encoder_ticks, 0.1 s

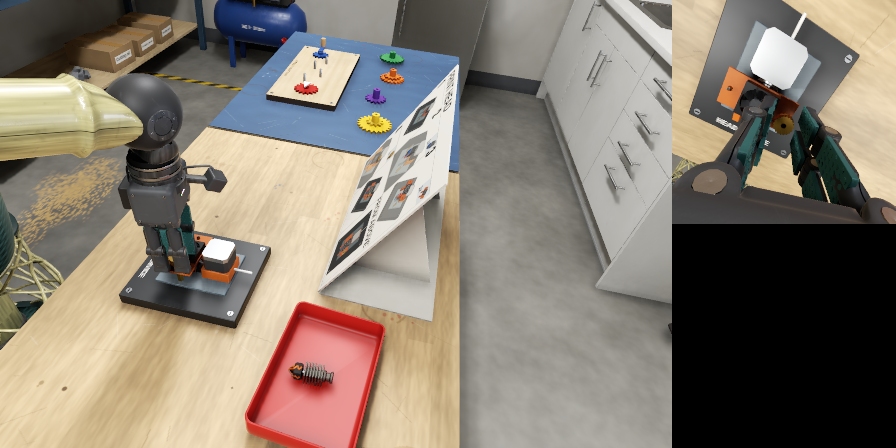R joints 128 18 67 103 125 75 47, 644 91 87, 0 1 -100, 43 -90 -1, 28. Torso joints 422. Camera 1025 -255 573, -26 71 -65, 91 41 8
3509,2251,2810,3216,3468,2898,2583,28,422

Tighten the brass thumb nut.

3474,2263,2851,3216,3436,2930,2351,28,422
